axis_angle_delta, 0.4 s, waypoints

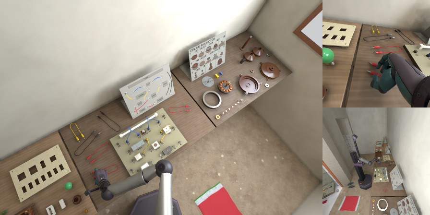R 492 310 23, 4 43 -90, 100 -9 0, 9, tips 17 30 106, 18 64 108, 6 44 74, -10 40 66, -21 39 60. Base. Camera 355 14 1323, 35 -20 -91, -31 -95 9

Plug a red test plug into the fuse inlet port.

position: 0.1 0.0 -2.5; rotation: 0.48 -0.87 0.05 0.3; gripper: 0.8; thumb: -0.1 0.0 0.0; index: 0.0 0.0 0.0; middle: 0.0 0.0 -0.1; ring: 0.0 0.0 0.0; little: 0.0 0.0 0.0
base: 0.0 0.0 0.0
